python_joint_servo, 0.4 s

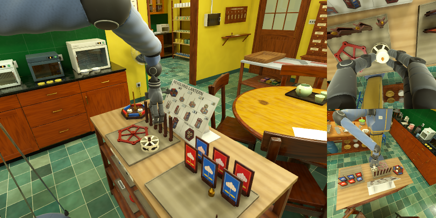R joints 96 44 -118 93 -68 4 -115, 784 -350 178, -4 0 -100, -28 -96 2, 28, tips 0 -25 176, 15 26 178, -15 24 178. Torso joints 901. Base. Camera 307 -1088 679, 52 72 -45, 80 -60 -5
arm.servo_j([1.673, 0.765, -2.059, 1.624, -1.183, 0.076, -2.006])
arm.gripper.move(0.028)
arm.move_thumb(0.000, -0.025, 0.176)
arm.move_index(0.015, 0.026, 0.178)
arm.move_middle(-0.015, 0.024, 0.178)
torso.move(0.901)
base.move(0.000, 0.000, 0.000)

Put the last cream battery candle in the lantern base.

arm.servo_j([1.705, 0.586, -2.033, 1.583, -1.220, 0.131, -2.055])
arm.gripper.move(0.013)
arm.move_thumb(0.000, -0.021, 0.175)
arm.move_index(0.015, 0.024, 0.178)
arm.move_middle(-0.015, 0.022, 0.177)
torso.move(0.896)
